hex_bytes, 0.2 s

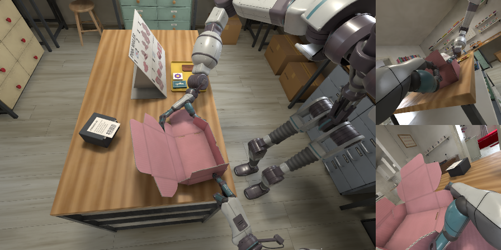R 24 725 476, 20 46 -87, -97 -3 -23, 119, tips 21 -45 130, 30 160 130, 6 156 136. L 158 725 168, -33 74 59, 38 67 -63, 0, tips 44 -96 117, 40 -138 149, 8 -50 80. Base. Camera 1574, 5 83 56, 100 -6 0

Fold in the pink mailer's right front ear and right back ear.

8037E97C47D77DB7EF00080080080080080080080079E84C800800800800800800FFF800800800800800800800800800800800800
